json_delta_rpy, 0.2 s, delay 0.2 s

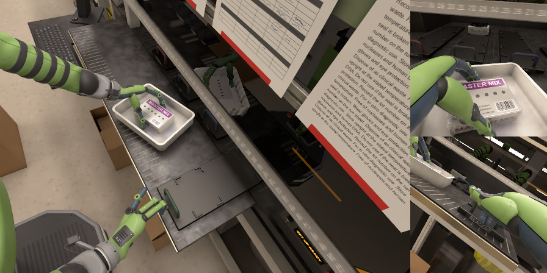R 548 -268 1003, 51 15 -85, 81 24 53, 0, tips 73 112 91, 22 80 122, 4 84 130. L 708 71 1028, 30 -48 -82, -90 -42 -9, 91, tips 14 11 146, 22 -95 144, 6 -95 144. Camera 525 -479 1725, 36 45 -82, 85 -52 10

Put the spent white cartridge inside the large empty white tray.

{"left": {"position": {"x": -0.1, "y": -0.3, "z": -0.3}, "grip": 0.88, "thumb": {"thumb_x": 0.4, "thumb_y": 5.5, "thumb_z": -0.6}, "index": {"index_x": 0.2, "index_y": -4.9, "index_z": 0.0}, "middle": {"middle_x": 0.0, "middle_y": -4.4, "middle_z": 0.0}}}
